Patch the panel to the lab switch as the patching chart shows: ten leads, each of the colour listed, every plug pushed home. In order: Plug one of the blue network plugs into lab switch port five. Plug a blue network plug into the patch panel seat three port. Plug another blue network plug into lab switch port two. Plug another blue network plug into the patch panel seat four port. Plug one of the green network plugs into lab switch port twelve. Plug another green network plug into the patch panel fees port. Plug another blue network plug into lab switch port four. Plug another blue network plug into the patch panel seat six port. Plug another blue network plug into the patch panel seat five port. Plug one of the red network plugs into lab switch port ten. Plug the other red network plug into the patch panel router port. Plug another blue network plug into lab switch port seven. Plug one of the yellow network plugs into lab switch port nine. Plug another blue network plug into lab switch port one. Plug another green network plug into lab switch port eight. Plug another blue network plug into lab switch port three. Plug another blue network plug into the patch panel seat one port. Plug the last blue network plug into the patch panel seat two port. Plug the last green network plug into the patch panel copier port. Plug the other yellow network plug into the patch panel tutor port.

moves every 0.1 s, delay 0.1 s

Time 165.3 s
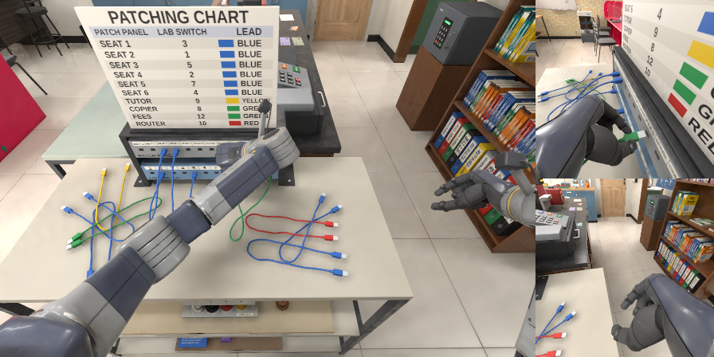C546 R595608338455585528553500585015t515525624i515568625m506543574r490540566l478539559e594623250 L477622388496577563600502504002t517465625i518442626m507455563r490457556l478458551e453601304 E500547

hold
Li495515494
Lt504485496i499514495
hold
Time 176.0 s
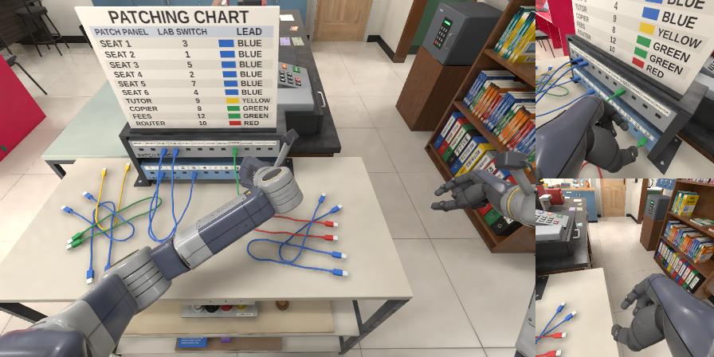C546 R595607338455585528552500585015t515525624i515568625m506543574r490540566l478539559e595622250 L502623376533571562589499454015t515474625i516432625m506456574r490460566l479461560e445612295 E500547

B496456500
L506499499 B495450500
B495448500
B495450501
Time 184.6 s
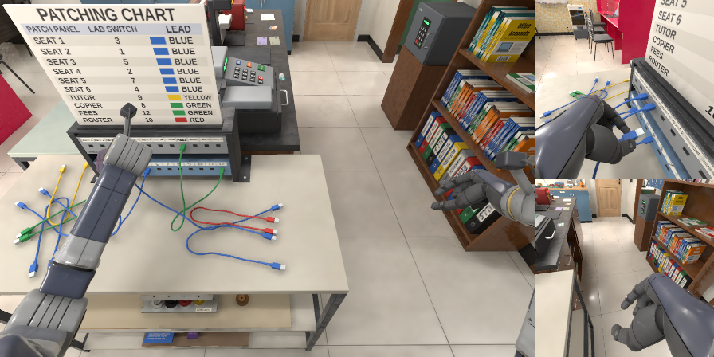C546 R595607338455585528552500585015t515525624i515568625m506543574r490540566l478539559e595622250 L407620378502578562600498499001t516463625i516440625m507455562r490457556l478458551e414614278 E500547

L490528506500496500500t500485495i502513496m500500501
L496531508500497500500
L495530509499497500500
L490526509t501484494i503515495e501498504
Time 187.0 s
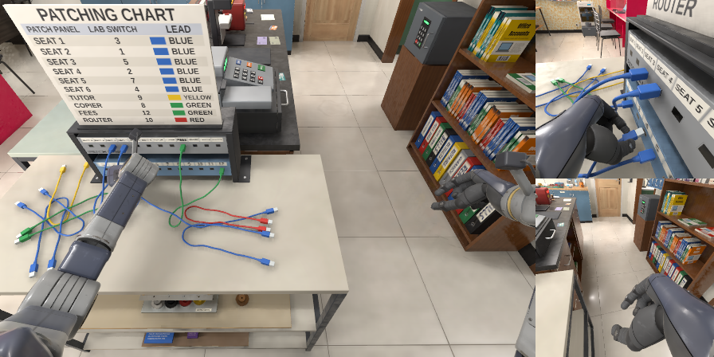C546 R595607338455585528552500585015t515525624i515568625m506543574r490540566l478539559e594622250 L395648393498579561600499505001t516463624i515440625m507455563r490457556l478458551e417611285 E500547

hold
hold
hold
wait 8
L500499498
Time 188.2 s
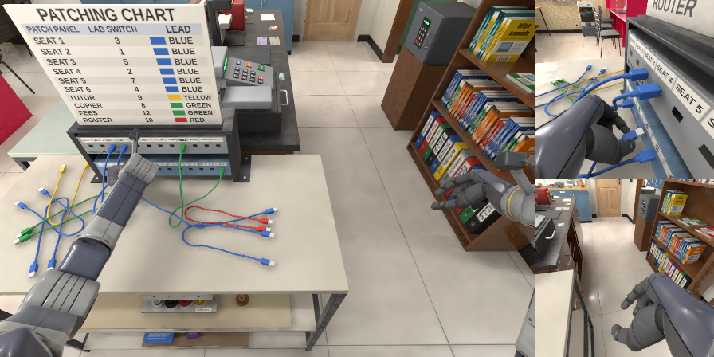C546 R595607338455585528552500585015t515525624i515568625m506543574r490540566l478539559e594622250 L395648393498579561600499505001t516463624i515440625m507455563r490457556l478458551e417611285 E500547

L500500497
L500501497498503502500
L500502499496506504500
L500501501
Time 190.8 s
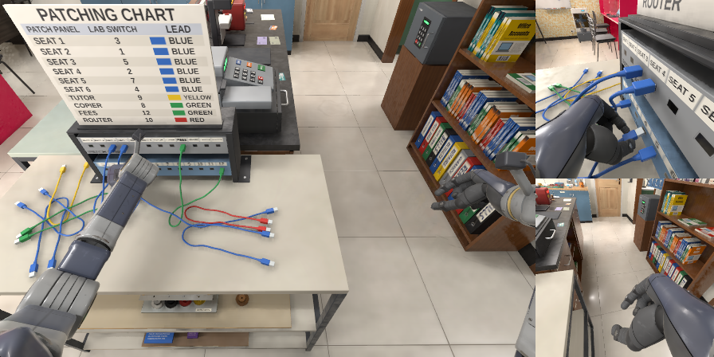C546 R595607338455585528552500585015t515525624i515568625m506543574r490540566l478539559e594622250 L395648393498581558600502500001t516463624i515440625m507455563r490457556l478458551e416611285 E500547

L499500502
hold
L500500500
hold
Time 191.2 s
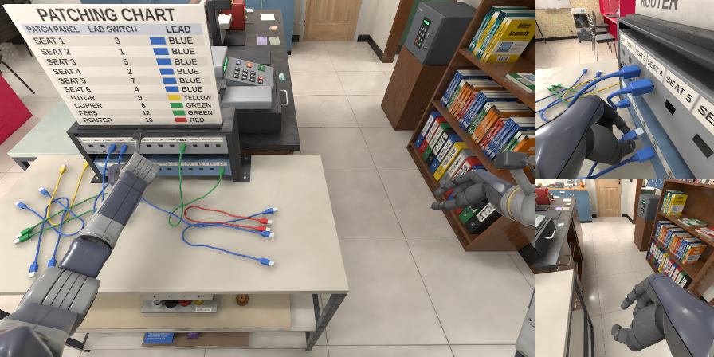C546 R595607338455585528552500585015t515525624i515568625m506543574r490540566l478539559e594622250 L395649394498581558600502500001t516463624i515440625m507455563r490457556l478458551e417611286 E500547

hold
hold
L499497500500503501500
L498495500500504502500
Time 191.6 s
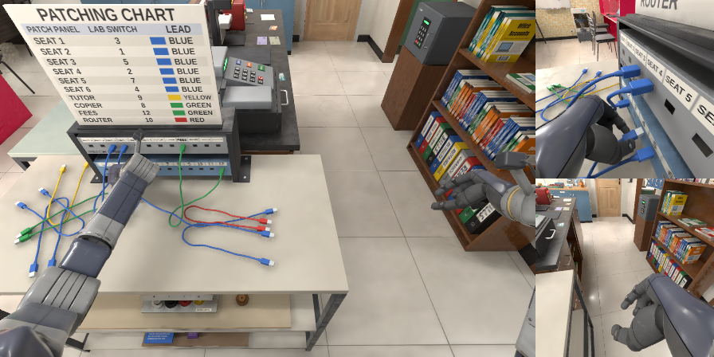C546 R595607338455585528552500585015t515525624i515568625m506543574r490540566l478539559e594622250 L395649394498581558600502500001t516463624i515439625m507455563r490457556l478458551e417611286 E500547

L499495500500503501500
L500497502
L501498503501498500500
L502498503501497500500t502483494i503517494
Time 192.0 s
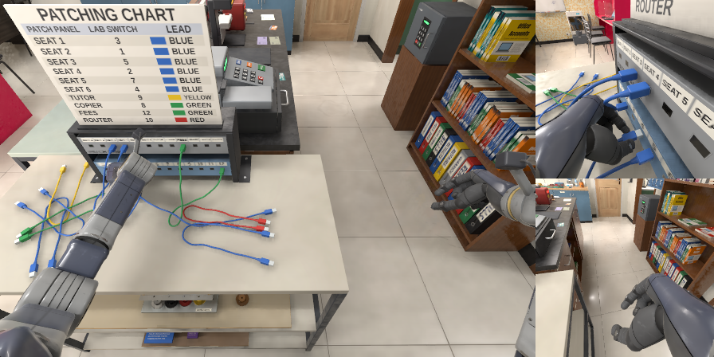C546 R595607338455585528552500585015t515525624i515568625m506543574r490540566l478539559e595622250 L395648395499582558600504496001t515463624i515439625m507455563r490457556l478458551e416610285 E500547

L501499502500498500500t502480493i503519493
Lt503477491i504522491
Lt503475490i504525490
Lt504472488i505527488
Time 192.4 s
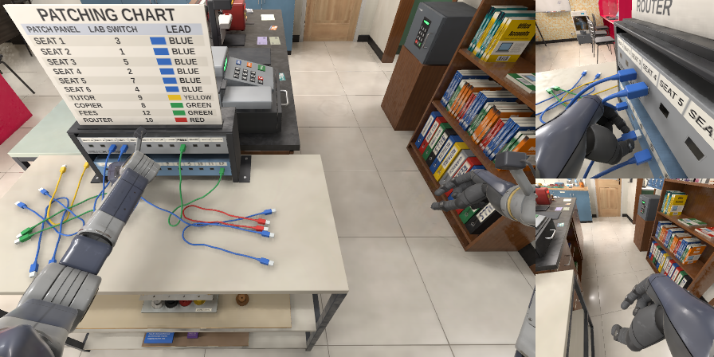C546 R595607338455585528552500585015t515525624i515568625m506543574r490540566l478539559e594622250 L395648395497581558600504500000t514462624i516439625m507455563r490457556l478458551e417610287 E500547

Lt504471487i504529487
L502498501501500500500t504468484i503534483
L503498503501496500500t506463479i507539478
L504499505501493500500t507462478i508540477
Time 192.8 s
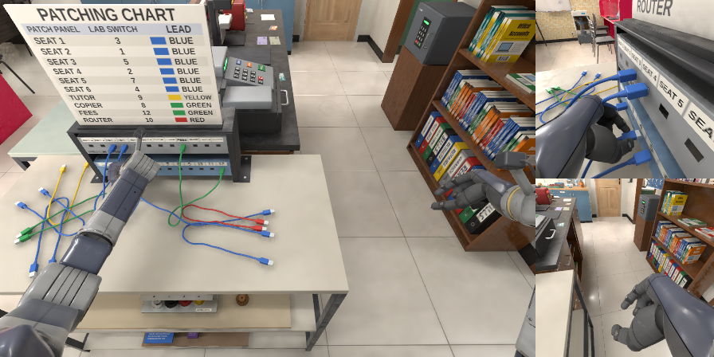C546 R595607338455585528552500585015t515525624i515568625m506543574r490540566l478539559e595622250 L395648396496581558600504501000t514461624i516439626m507454563r490457556l478458551e417610287 E500547

L503499508t507462478
L502499510500499500500
L502499509
hold
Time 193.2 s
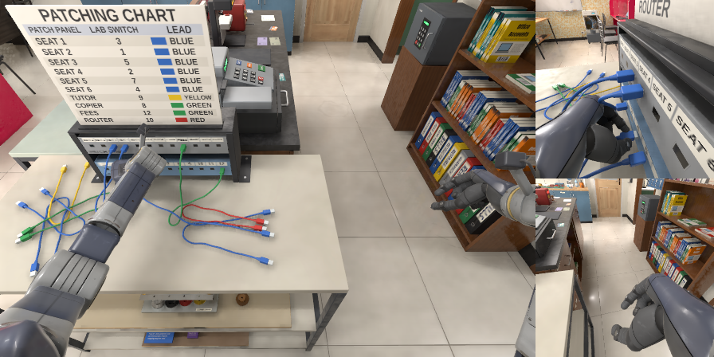C546 R595607339455584528552500585015t515525624i515568625m506543574r490540566l478539559e594623251 L395647398493581558600504508000t511459623i515438626m507454563r490457556l478458551e419607292 E500547

L499500502500506500500
L498499498500511501500e488506486
L498499498
L499499500501503500500
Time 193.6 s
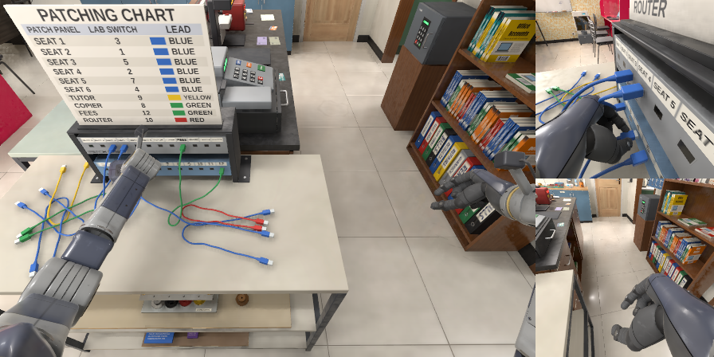C546 R595608339455585528552500585015t515525624i515568625m506543574r490540566l478539559e594622250 L395647397497582558600504499000t513460623i515438626m507454563r490457556l478458551e417608289 E500547

L500499500
L500499500500501500500
hold
hold
L500499498t507464479
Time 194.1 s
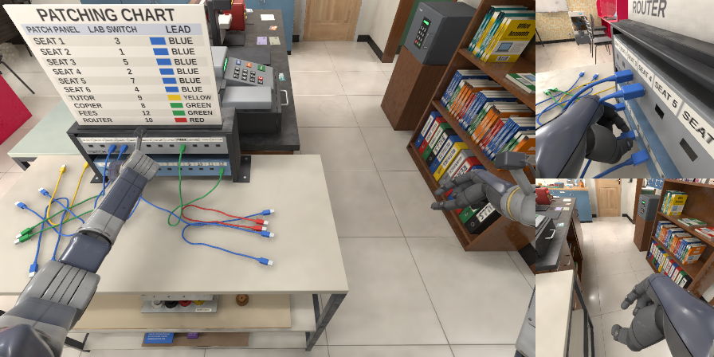C546 R595607338455585528552500585015t515525624i515568625m506543574r490540566l478539559e594622250 L395647396498581558600504498000t513460623i515438626m507454563r490457556l478458551e416609287 E500547

L500499496t505473487i506532485m500500502r500501502l500501501
Lt503494497i502513495m500502507r500501504l500501503
Lt502509500i500499499m500501507r500503507l501503506
Lt501511501i499497500m500501504r500502507l501502507
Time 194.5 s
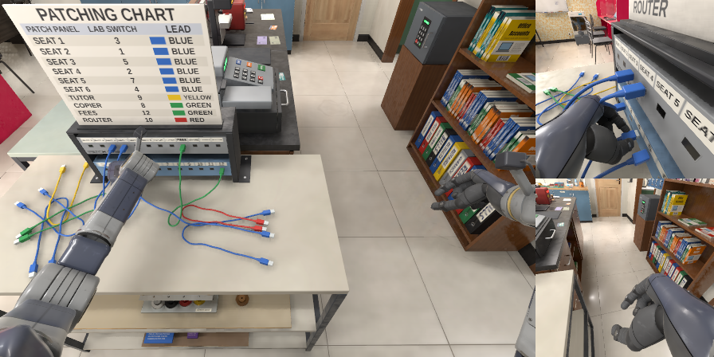C546 R595607338455585528552500585015t515525624i515568625m506543574r490540566l478539559e595622250 L395647396498581558600504498000t515463624i516439625m507456567r490458559l478460553e416609286 E500547

L499499498t500510500i499495500m500500502r500501505
Lt499505500m499500502
Lt500504500r500500502
Lm500500502
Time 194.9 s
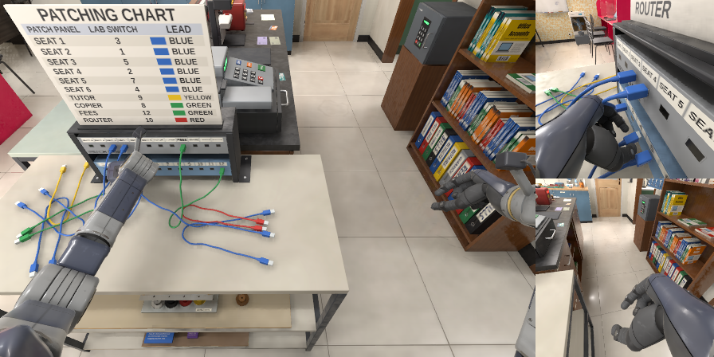C546 R595607338455585528552500585015t515525624i515568625m506543574r490540566l478539559e594623250 L395647396498581558600504498010t515470624i515435625m506456571r490460565l479461559e416610286 E500547

Lt500503501m500500502
Li500499501m500500502
L501500499501500499500t500504502m500500502
L500503500504499497500
L499505500507498496500t499504501i500501500
L499504500506498497500i500502500
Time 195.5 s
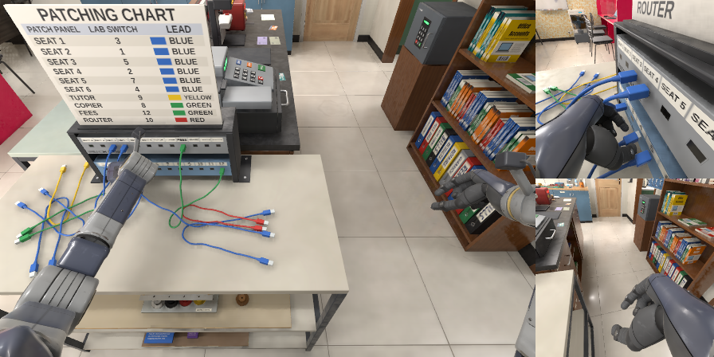C546 R595607338455585528552500585015t515525624i515568625m506543574r490540566l478539559e595622250 L395647396499580560600502499011t515470625i515433626m506456574r490460566l479461559e416610286 E500547

hold
Lt500504501
Li500501499
Lt501495500i501507499
Lt501493500
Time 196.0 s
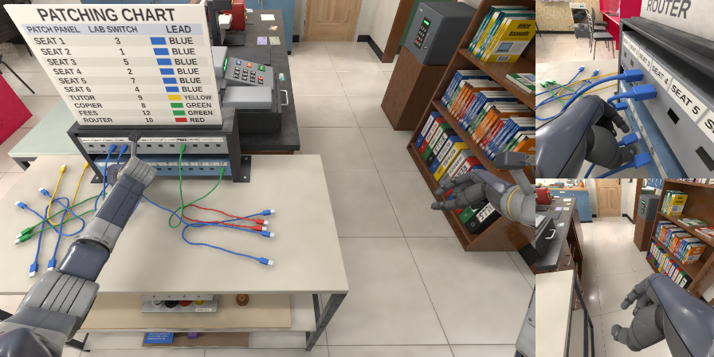C546 R595607338455585528552500585015t515525624i515568625m506543574r490540566l478539559e595622250 L394648396500577564600500501010t514471625i515436625m506456574r490460566l479461559e416611284 E500547

Lt501493499i500504500
Lt500498499i499499500
Lt502483494i502515495m500500498r500500499l500499499
Lt504469486i506529486m500500497r500500497l501500498
Lt506459478i508538477m500500497l501500497
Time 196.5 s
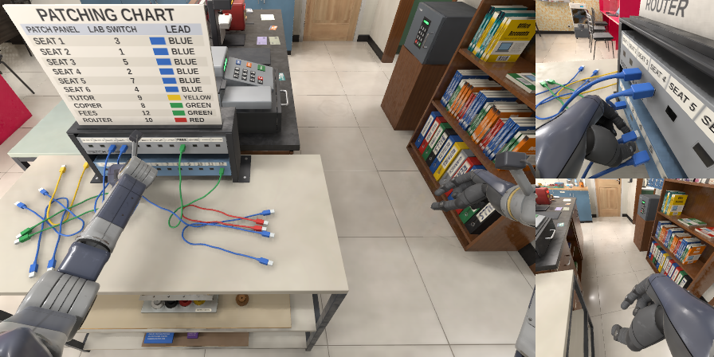C546 R595607338455585528552500585015t515525624i515568625m506543574r490540566l478539559e594622250 L395648396500577564600500501002t515466624i516441625m506456574r490460566l479461559e416611284 E500547

Li508537478m500500497r500500497l501500497
Lm500500497r500500497
Lm500500497r500500497l500500498
Lm500500497r500500497l500500498
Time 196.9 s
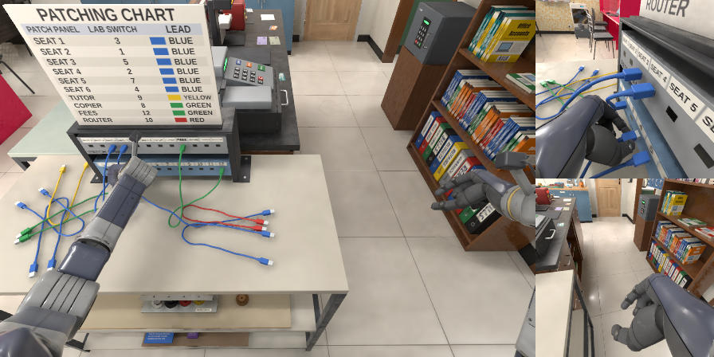C546 R595607338455585528552500585015t515525624i515568625m506543574r490540566l478539559e594622250 L394648396500577564600500501000t515464624i516442625m507456570r490460562l479461556e417611284 E500547

hold
L502500499500498500500i508538477m500500497r500499497l500499498
L505500498500495500500
L506500500500495500500m500500497l500499498
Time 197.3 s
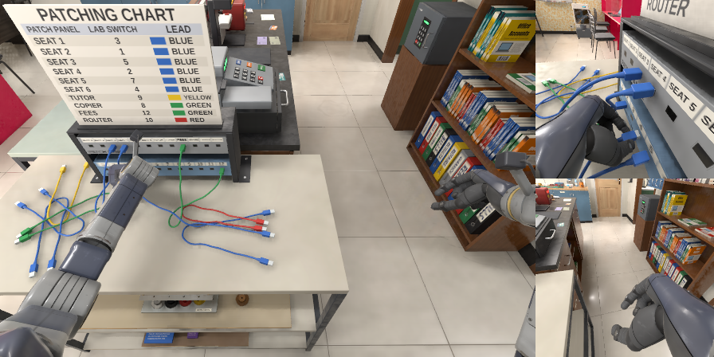C546 R595607338455585528552500585015t515525624i515568625m506543574r490540566l478539559e595622250 L395648396498577564600500503000t515463624i516441625m507456566r490460558l479460553e417611285 E500547

L505499504m500500497r500499498
L504499507
L503499510
L503499510m500499499r499498499l500499499
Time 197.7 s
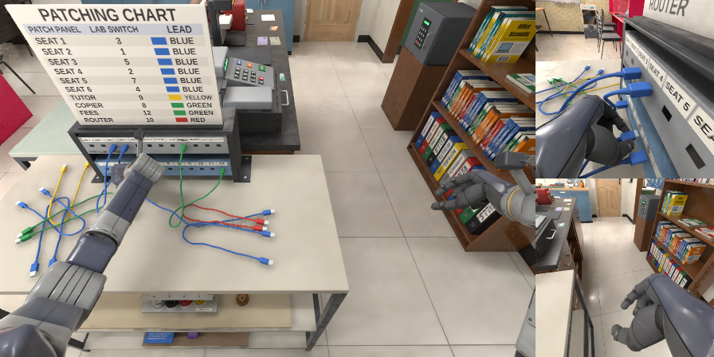C546 R595607338455585528552500585015t515525624i515568625m506543574r490540566l478539559e595623251 L395648397495577564600500508000t514462623i516441625m507456563r490459556l479460551e419610288 E500547

hold
L502500504501503500500
L499500498501505500500
L498500495500505499500
